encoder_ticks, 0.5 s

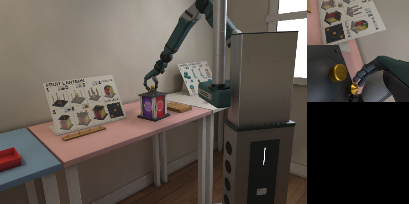R joints -45 29 114 -2 -24, 456 397 168, 23 -11 -97, 44 90 0, 29, tips 15 25 124, 21 69 125, 4 69 125. Torso joints 691. Base. Camera -990 573 437, 96 -12 -24, -14 -99 -4
1535,2377,3344,2021,1777,29,15,25,124,21,69,125,4,69,125,691,0,0,2048

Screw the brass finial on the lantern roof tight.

1535,2377,3344,2021,1778,18,15,26,124,21,58,126,4,60,125,691,0,0,2048
